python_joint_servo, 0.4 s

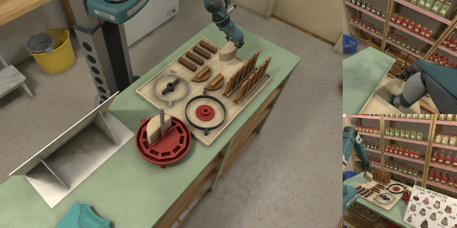R joints -9 39 112 -7 32, 617 121 144, 0 33 -95, 96 -28 -9, 30, tips 16 16 124, 15 76 126, 7 45 63. Torso joints 697. Base. Camera 825 -882 992, -27 49 -83, 88 48 0
arm.servo_j([-0.160, 0.687, 1.948, -0.117, 0.563])
arm.gripper.move(0.030)
arm.move_thumb(0.016, 0.016, 0.124)
arm.move_index(0.015, 0.076, 0.126)
arm.move_middle(0.007, 0.045, 0.063)
torso.move(0.697)
base.move(0.000, 0.000, 0.000)

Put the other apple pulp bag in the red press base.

arm.servo_j([0.020, 0.612, 1.958, -0.039, 0.376])
arm.gripper.move(0.014)
arm.move_thumb(0.017, 0.036, 0.120)
arm.move_index(0.018, 0.054, 0.121)
